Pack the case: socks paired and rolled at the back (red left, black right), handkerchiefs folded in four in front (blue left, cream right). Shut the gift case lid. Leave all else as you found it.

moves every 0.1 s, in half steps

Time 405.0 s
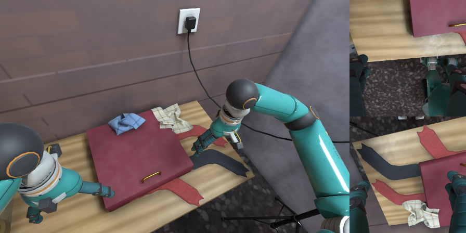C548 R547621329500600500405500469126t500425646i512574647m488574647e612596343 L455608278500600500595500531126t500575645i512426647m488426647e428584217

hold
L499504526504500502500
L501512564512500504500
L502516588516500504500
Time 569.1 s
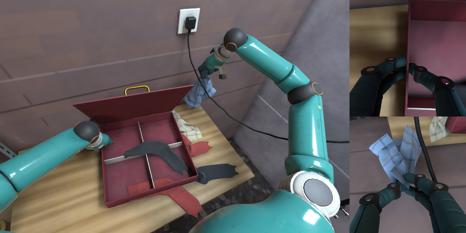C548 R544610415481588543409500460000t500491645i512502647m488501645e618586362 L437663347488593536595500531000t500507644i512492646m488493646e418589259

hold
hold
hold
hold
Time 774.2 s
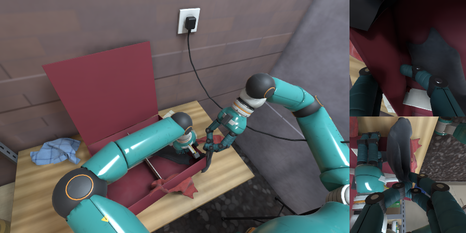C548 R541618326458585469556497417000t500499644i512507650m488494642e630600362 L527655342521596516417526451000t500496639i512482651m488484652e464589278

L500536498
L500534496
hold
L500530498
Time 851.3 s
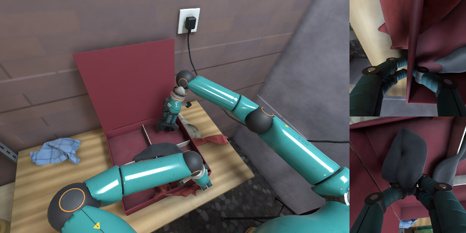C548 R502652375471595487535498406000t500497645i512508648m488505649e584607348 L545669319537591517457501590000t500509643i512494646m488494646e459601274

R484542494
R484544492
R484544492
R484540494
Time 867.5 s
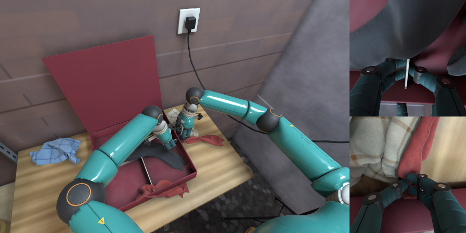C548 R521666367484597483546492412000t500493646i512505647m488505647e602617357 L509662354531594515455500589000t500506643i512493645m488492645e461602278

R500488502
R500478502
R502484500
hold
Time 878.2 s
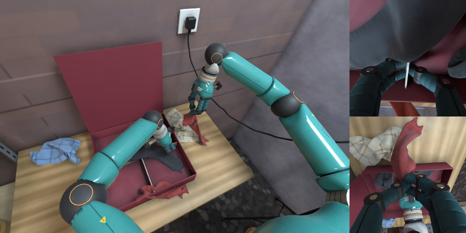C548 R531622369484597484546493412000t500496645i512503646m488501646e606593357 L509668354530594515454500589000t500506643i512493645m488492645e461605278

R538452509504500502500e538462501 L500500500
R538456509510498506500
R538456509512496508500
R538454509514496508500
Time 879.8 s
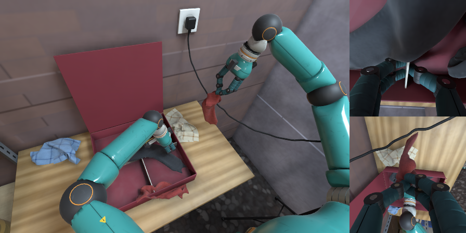C548 R552598374474596502550515415000t500496645i512502646m488501646e629580357 L509668354530594515454500589000t500506643i512493645m488492645e461605278

hold
hold
hold
hold
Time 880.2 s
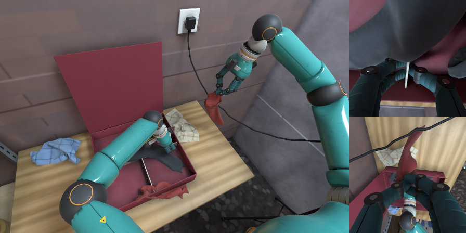C548 R551598374474596502550515415000t500496645i512502646m488501646e629580357 L509668354530594515454500589000t500506643i512493645m488492645e461605278

hold
hold
hold
hold
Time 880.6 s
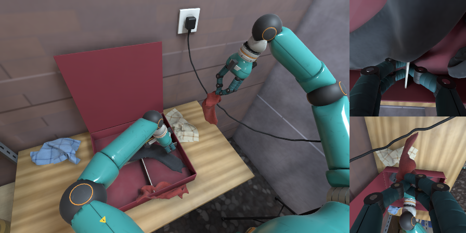C548 R551598374474596502550515415000t500496645i512502646m488501646e629580357 L509668354530594515454500589000t500506643i512493645m488492645e461605278

hold
hold
hold
hold
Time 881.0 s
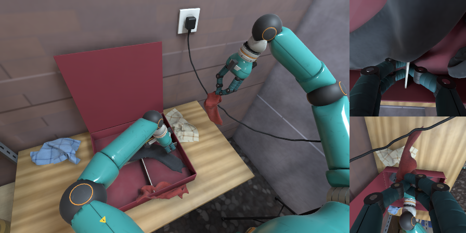C548 R551598374474596502550515415000t500496645i512502646m488501646e629580357 L509668354530594515454500589000t500506643i512493645m488492645e461605278

hold
hold
hold
hold
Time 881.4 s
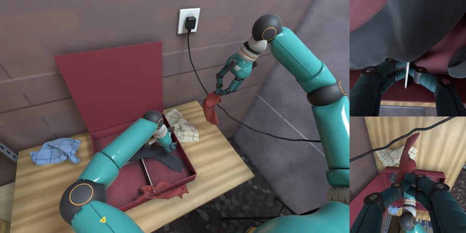C548 R551598374474596502550515415000t500496645i512502646m488501646e629580357 L509668354530594515454500589000t500506643i512493645m488492645e461605278

hold
hold
hold
hold
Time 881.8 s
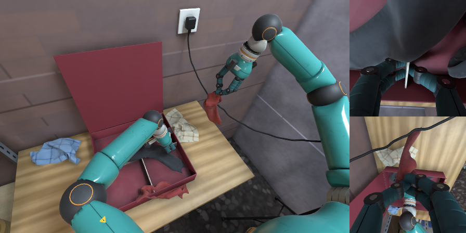C548 R551598374474596502550515415000t500496645i512502646m488501646e629580357 L509668354530594515454500589000t500506643i512493645m488492645e461605278

hold
hold
hold
hold
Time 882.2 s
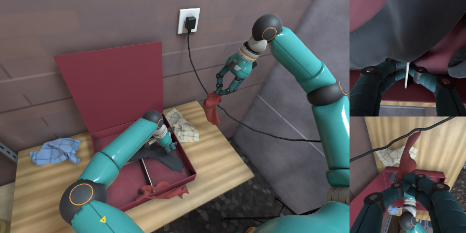C548 R551598374474596502550515415000t500496645i512502646m488501646e629580357 L509668354530594515454500589000t500506643i512493645m488492645e461605278

hold
hold
hold
hold
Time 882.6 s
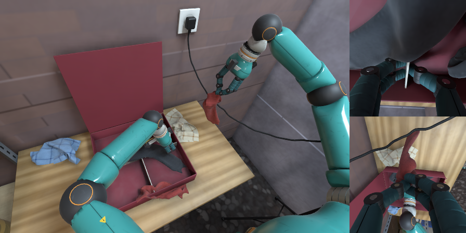C548 R551598374474596502550515415000t500496645i512502646m488501646e629580357 L509668354530594515454500589000t500506643i512493645m488492645e461605278

hold
hold
hold
hold
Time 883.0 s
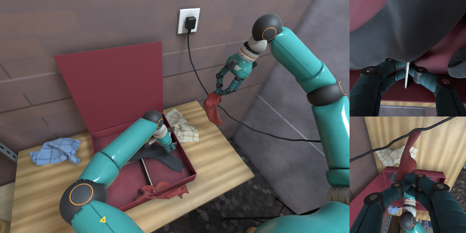C548 R551598374474596502550515415000t500496645i512502646m488501646e629580357 L509668354530594515454500589000t500506643i512493645m488492645e461605278

hold
hold
hold
hold
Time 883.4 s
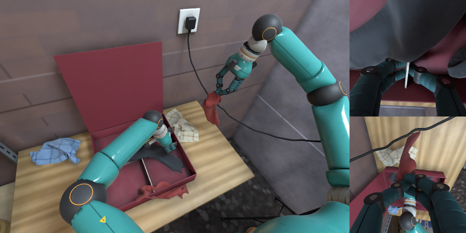C548 R551598374474596502550515415000t500496645i512502646m488501646e629580357 L509668354530594515454500589000t500506643i512493645m488492645e461605278

hold
hold
hold
hold
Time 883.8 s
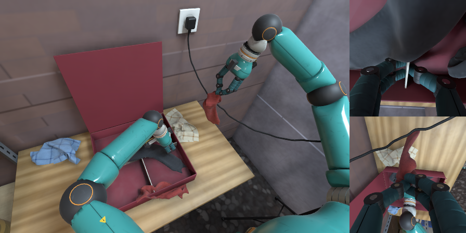C548 R551598374474596502550515415000t500496645i512502646m488501646e629580357 L509668354530594515454500589000t500506643i512493645m488492645e461605278

hold
hold
hold
hold
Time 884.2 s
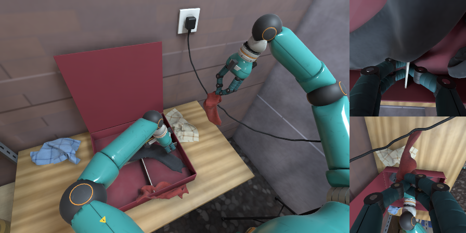C548 R551598374474596502550515415000t500496645i512502646m488501646e629580357 L509668354530594515454500589000t500506643i512493645m488492645e461605278

hold
hold
hold
hold
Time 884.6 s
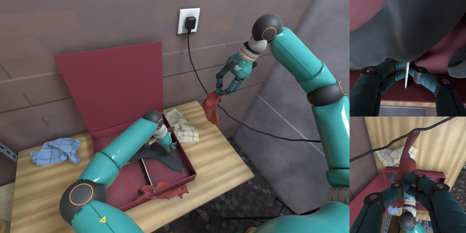C548 R551598374474596502550515415000t500496645i512502646m488501646e629580357 L509668354530594515454500589000t500506643i512493645m488492645e461605278

hold
hold
R508506506506486500500
R518516512514474500500
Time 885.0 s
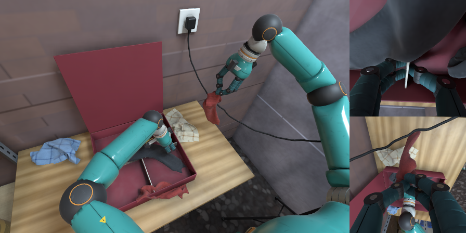C548 R552598374474596502551516416000t500496645i512502646m488501646e630580357 L509668354530594515454500589000t500506643i512493645m488492645e461605278

R522520514516470500500
R522520514516470498500
R520520512516470498500
R520520514516470498500
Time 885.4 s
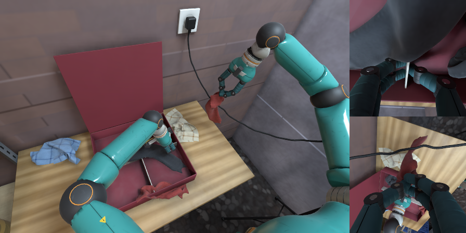C548 R557603378473596508571525434000t500496645i512502646m488501646e636583358 L509668354530594515454500589000t500506643i512493645m488492645e461605278

R522520514516468498500
R522518514516468498500
R522518512514470500500
R520520512514470500500e534508497
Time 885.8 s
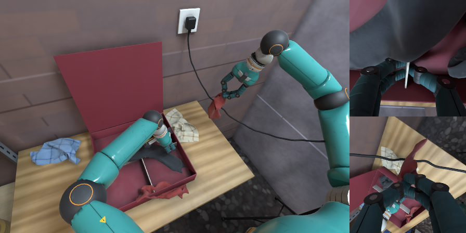C548 R561607381471595513584531456000t500496645i512501646m488501645e642587358 L509668354530594515454500589000t500506643i512493645m488492645e461605278

R520520512516470498500e530512499
R516518508514474498500e516538506
R510524496508484500500e508542508
R502532484504492500500
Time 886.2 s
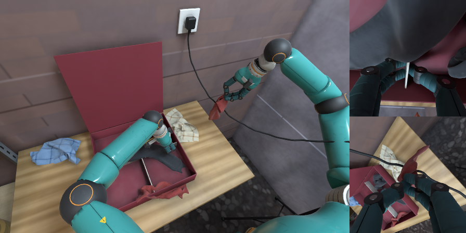C548 R564611382469594516590534474000t500497645i512501646m488500645e647593359 L509668354530594515454500589000t500506643i512493645m488492645e461605278

R499526476
R497528474
R495528476
R495528476
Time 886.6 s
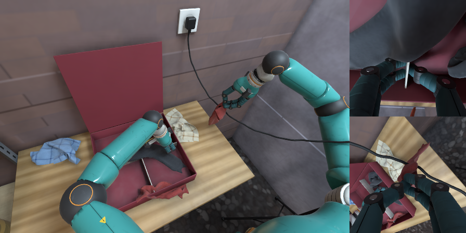C548 R564618377469594517591535476000t500497645i512501646m488500645e649596359 L509668354530594515454500589000t500506643i512493645m488492645e461605278

R495530474
R495530474498498498500
R493528470496494498500
R491528468496492498500
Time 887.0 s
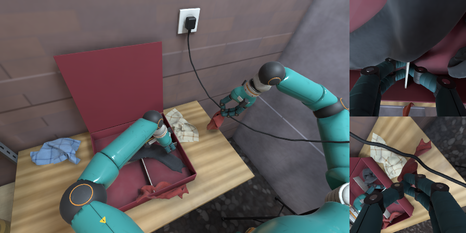C548 R563625371469594515591533477000t500497645i512501646m488500645e649599359 L509668354530594515454500589000t500506643i512493645m488492645e461605278

R491526468494490496500
R489526468494490494500
R489528468494490496500
R491528468494490496500
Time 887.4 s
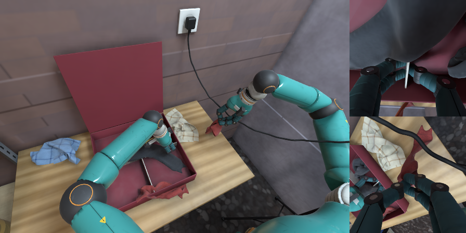C548 R561630365471595510594530482000t500497645i512501646m488500645e647601360 L509668354530594515454500589000t500506643i512493645m488492645e461605278

R491528468494490496500
R491526468494490496500
R491526468494490496500
R493524470496490496500t500530478
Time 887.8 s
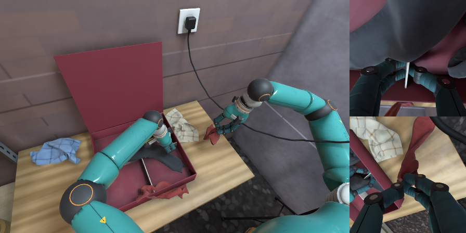C548 R558636357474597503596526488000t500497645i512501646m488500645e644604361 L509668354530594515454500589000t500506643i512493645m488492645e461605278

R494516480
R498506494498498500500
hold
hold
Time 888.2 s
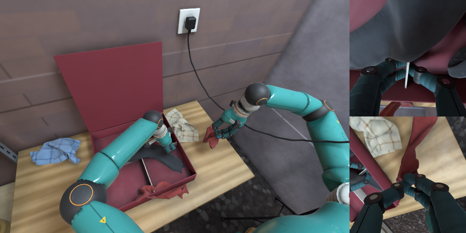C548 R558639354475597501596525491000t500497645i512501646m488500645e643605361 L509668354530594515454500589000t500506643i512493645m488492645e461605278

hold
hold
hold
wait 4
R500512488500494498500
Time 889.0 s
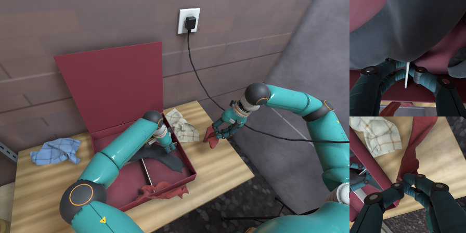C548 R558639354475597501596525491000t500497645i512501646m488500645e643605361 L509668354530594515454500589000t500506643i512493645m488492645e461605278

R501524476500488494500e494500500
R501530472498486494500e492508502
R501532472498486494500e492510502
R503532472498488494500e490516502 L498500500
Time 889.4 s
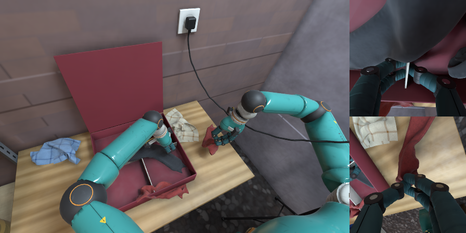C548 R558645348479598498598521499000t500497645i512501646m488500645e642607362 L509668354530594515454500589000t500506643i512493645m488492645e461605278

R501526474498488494500e490510502
R503532474498486494500
R501528474498486494500
R501528472498486494500
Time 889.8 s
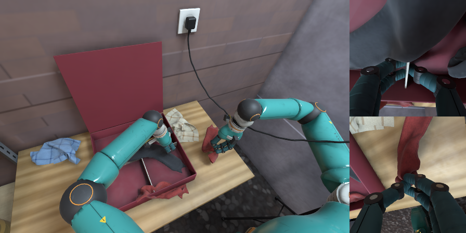C548 R559650343483598496598517508000t500497645i512501646m488500645e639609362 L509668354530594515455501589000t500506643i512493645m488492645e461605278

R503530472498488494500 L500500500
R503528474
R505526476
R507528476500498500500
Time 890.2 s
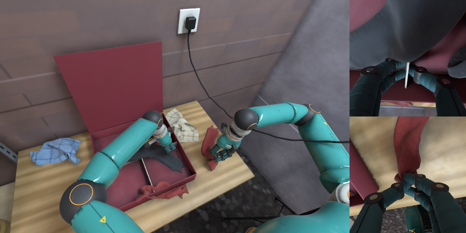C548 R559656337487599494598514514000t500497644i512501646m488500645e637613362 L509668354530594515454500589000t500506643i512493645m488492645e461605278

R507528474
R507526474
R507524474
R507524474
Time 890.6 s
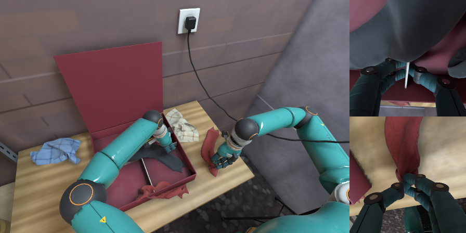C548 R561663331487599494598514515000t500497644i512501646m488500645e637616362 L509668354530594515454500589000t500506643i512493645m488492645e461605278

R507526474
R509526476
R506524478
R504514486
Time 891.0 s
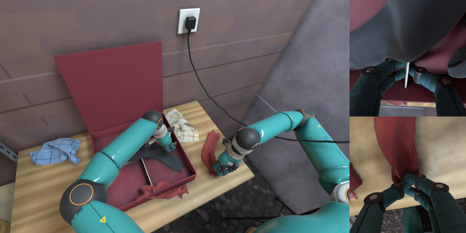C548 R562668326487599494598514515000t500497644i512501646m488500645e637619362 L509668354530594515454500589000t500506643i512493645m488492645e461605278

hold
hold
hold
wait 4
R502500496t500529479i500477486m500479487 L500502500t500475483
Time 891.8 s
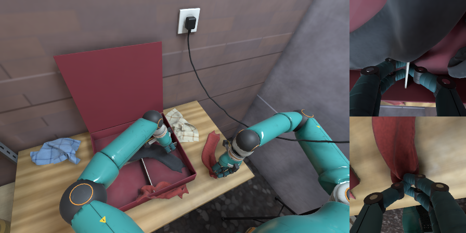C548 R563669325487599494598514515000t500497644i512501646m488500645e637620362 L509668354530594515454500589000t500506643i512493645m488492645e461605278

R504500492t500522485i500484490m500485491 Lt500482489i500515492m500515492
R504496494t500502497i500502498m500503499 L500500500t500500499i500500499m500500499
R502488496t500496500i500505500m500507501 L500492500t500512502i500490501m500490501
R492470494t500485501i500515501m500517502 L498470498t500514503i500488502m500489502
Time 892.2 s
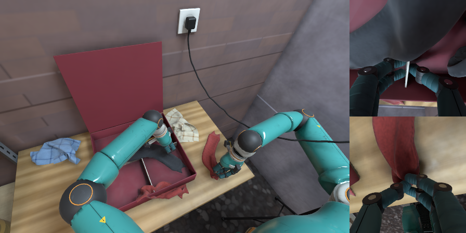C548 R563667324487599494598514515000t500496643i512504645m488502644e637619362 L509667354530594515454500589007t500512644i512488645m488487645e461605278

R484452490t500488503i500511502m500513503 L496446494t500514503i500489502m500490502
R480446490t500482502i500517501m500521502 L496438494t500506501i500495501m500495501e498466492
R478450490500504500500t500484500i500515500m500517500 L498442496t500501500i500499500m500499500
R476466489496516500500t500489500i500511500m500511500 L500460492498500498500t500498500i500501500m500501500
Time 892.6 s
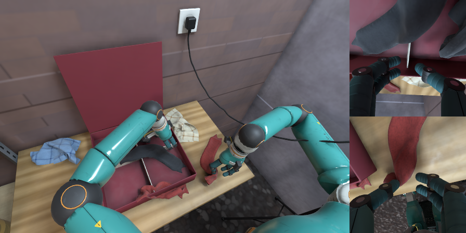C548 R559656322486599494598514512031t500475646i512523646m488524646e631613363 L509655353530594515454500589023t500521645i512481647m488481647e460598276

R474486487494528500500i500505500 L498482486496502498500t500499500m500501500
R474492487492534502500e478492500 L494492484496502498500t500495499i500504499m500504499
R474492487492534502500 L494492482496500498500t500498500i500502500m500502500
R474492489492534502500 L494492480496500498500t500495499i500504499m500504499
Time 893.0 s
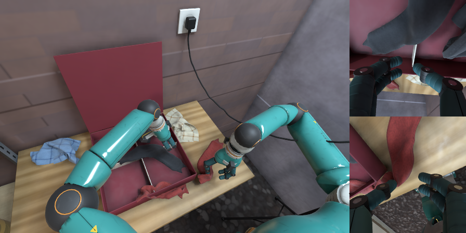C548 R553654319484598492598515487036t500473646i512526646m488526647e625612362 L508652349532594512455504589017t500517645i512483646m488483646e459598274

R474494489494534502500 L494490480496502498500t500500501i500501500m500501500
R474494489494536502500 L494494482496502498500t500497499i500503499m500502499
R472492487492536502500 L494494482496500498500t500501500i500499500m500499500
R472492485492534502500 L494492482496500496500i500500501m500500501
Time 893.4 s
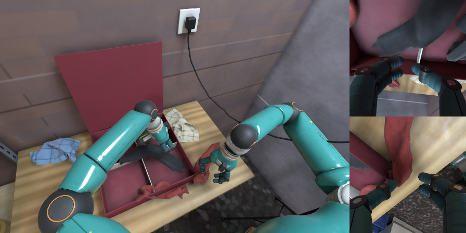C548 R547653316481598491591514460036t500473646i512526646m488526647e620611362 L507651345534594510456507589014t500516645i512485646m488485646e457597271

R474494485492534502500 L494492482t500500501i500500501m500501501
R474494485494534502500 L494492482496502498500t500496499i500503499m500502499e494490486
R474492485494536502500 L494492482t500498500i500502500m500502500
R474492487492536502500 L492490482496500498500t500496499i500505499m500504499
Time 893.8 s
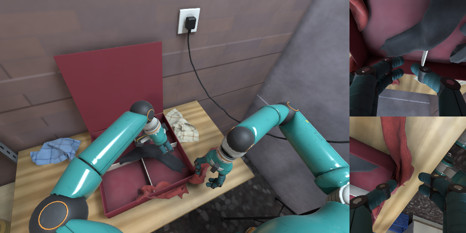C548 R542651314478597492579513440036t500473646i512526646m488526647e614610361 L506649342535593508456509590011t500514645i512486646m488486646e456596268

R474492485492534502500 L492492480496500498500t500500501i500501501m500501501
R472492485492534502500 L494492482496502498500t500497499i500503499m500502499
R474492487494532502500 L492494480496502498500t500500501i500501501m500501501
R486496492496520500500 L485502468t500496499i500503499m500503499
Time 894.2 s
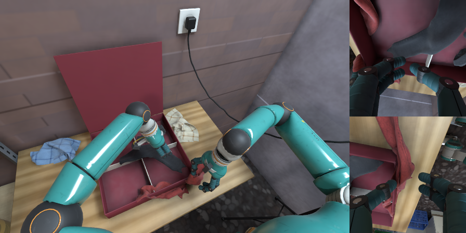C548 R536649311474596493561510421036t500473646i512526646m488526647e609610360 L504647337537593505457512590007t500512645i512489646m488488646e454595265

R496498496 L475508453t500499501i500502501m500501501
L471510447t500496499i500504499m500503499
L471510445t500490495i500509496m500508497
L473510447t500496500i500505500m500504500
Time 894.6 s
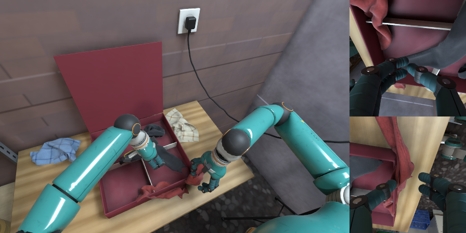C548 R536649310475596493558509419036t500473646i512526646m488526647e608609359 L497650325537593505457512590000t500505643i512495645m488493645e450596254

L475510451t500499502e487492448
L485506470t500501503m500501502
Lt500498499i500503499m500502499
Lt500484492i500513494m500513495
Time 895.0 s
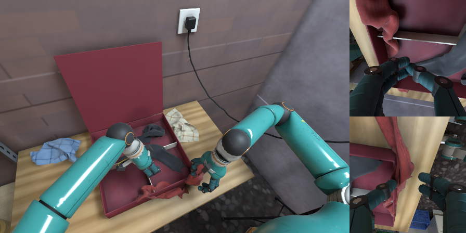C548 R536649310475596492559509419036t500473646i512526646m488526647e608609359 L495651320537593505457513590000t500505645i512496646m488495646e448595247

Lt500474483i500522488m500521489
R500500500 Lt500471479i500524485m500523486
Lt500473481i500523486
R508496506t500501500i500499500m500499500 Lt500477483m500520488
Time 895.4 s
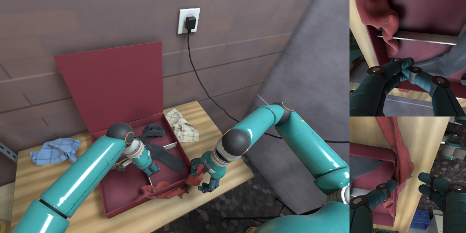C548 R536649310475596492559509420036t500473646i512526646m488526647e608609359 L495651320537593504457513590000t500497641i512502643m488501643e448595247

R520486516 Li500518489
R529478523t500503499m500498500
R531476525t500501500m500499500 Li500518489
R531476525t500502500i500499500m500499500
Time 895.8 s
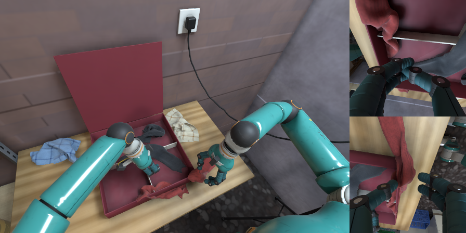C548 R542645315474596493559509419033t500475645i512525646m488525647e615607361 L495651320537593504457513590000t500497641i512502643m488501643e448595247

R529478527t500506499i500496499m500496499
R529478527t500502500i500498500m500498500
R531478527t500507498i500495499m500494499 Lm500517490
R529478531504496500500t500498501i500500501m500500501
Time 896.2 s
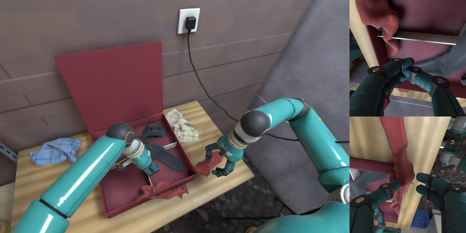C548 R548640320474596493559509420026t500479645i512522646m488522646e624605362 L495651320537593504457513590000t500497641i512502643m488501643e448595247

R523476537510488500500
R519476540514482500500t500496501
R517474540514480500500i500501500
R517474540516478500500m500501500
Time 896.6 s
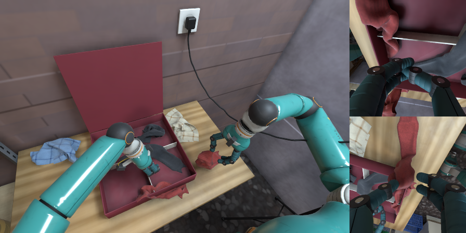C548 R553634330474597499569517430029t500476646i512523647m488522647e631603362 L495651320537593504457513590000t500497641i512502643m488501643e448595247

R517476540516478500500
R517476542516480500500
R517476542516480502500
R517478540516480502500
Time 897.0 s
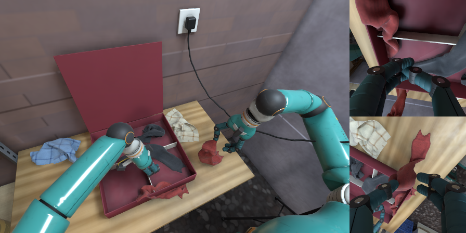C548 R557629339473596506579526444030t500476646i512523647m488523647e637600362 L495651320537593504457513590000t500497641i512502643m488501643e448595247

R517478540514480500500e528486497
R517478540514480500500
R519476542516478500500
R519476542516478500500
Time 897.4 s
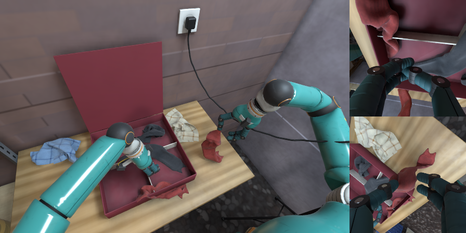C548 R561624349471595512587532461030t500476646i512523647m488523647e643598361 L495651320537593504457513590000t500497641i512502643m488501643e448595247

R519474542516480500500
R515478542512486500500
R511484542506492500500
R509486542
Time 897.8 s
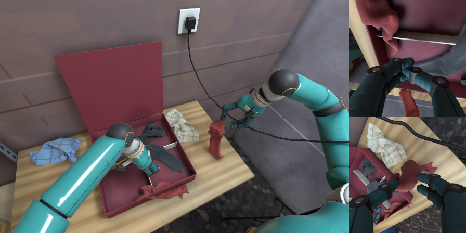C548 R564620358469594516590534472030t500476646i512523647m488523647e648597360 L495651320537593504457513590000t500497641i512502643m488501643e448595247

R511488542
R509490542
R509490542
R509490542
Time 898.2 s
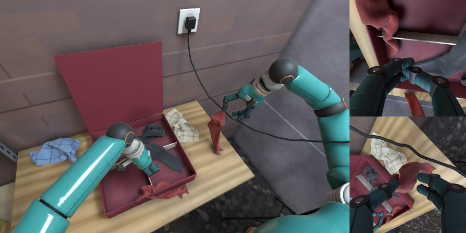C548 R566617366469594516590534472030t500476646i512523647m488523647e650597359 L495651320537593504457513590000t500497641i512502643m488501643e448595247

R509490542
R507490542
R505488542
R507488540
